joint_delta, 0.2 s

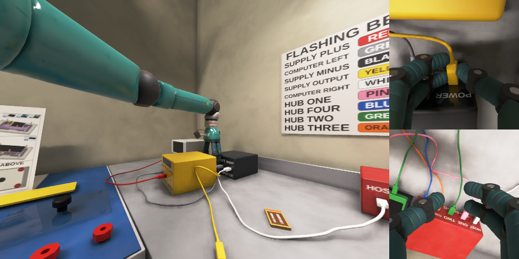R joints 119 75 -68 111 111 -100 -36, 447 -193 214, 0 0 -100, -21 98 0, 21, tips 0 -19 146, 12 19 147, -12 19 147. L joints 105 53 -78 45 -83 89 78, 658 321 49, -4 -2 -100, 45 89 -3, 5, tips 0 10 143, 12 -12 146, -12 -12 146. Torso joints 406. Base. Head 36 0. Camera 171 53 188, 81 59 0, 59 -81 0

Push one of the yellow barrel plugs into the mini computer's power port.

R499500500499500500498501t500500500i500500500m500500500 L502493501492501497497495t500486493i500513494m500513494 B500500500 E500500
